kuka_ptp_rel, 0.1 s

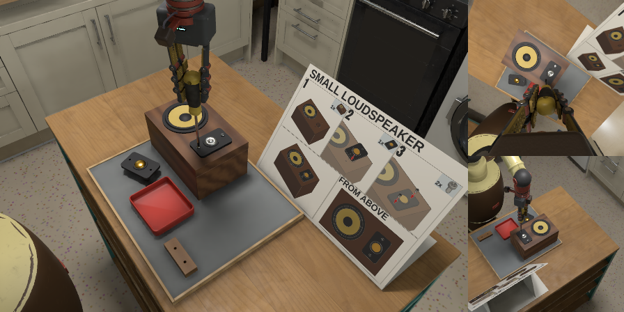R joints 14 3 23 88 0 65 -36, 559 -136 298, 0 -1 -100, 37 -93 0, 30. Torso joints 255. Camera 120 -608 803, 52 43 -74, 64 -77 0

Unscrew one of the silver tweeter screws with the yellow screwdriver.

PTP_REL {A1 -0.06, A2 -0.15, A3 0.06, A4 0.13, A5 -0.05, A6 -0.21, A7 -12.23}
GRIP(21.3)
